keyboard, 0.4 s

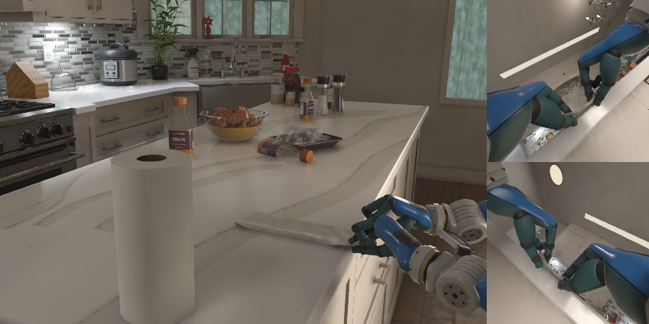R 245 396 946, -85 53 -4, -53 -85 -3, 0, tips 15 39 125, 16 55 126, 6 44 74. L 220 397 886, -55 53 64, 35 85 -40, 0, tips 15 -41 125, 16 -57 127, 6 -44 74. Base. Camera 402, 0 25 97, 100 -1 0

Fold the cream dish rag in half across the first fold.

R> a1 r3 k1 l1 middle 0 0 -2 L> a1 r3 w1 l1 middle 0 0 -2
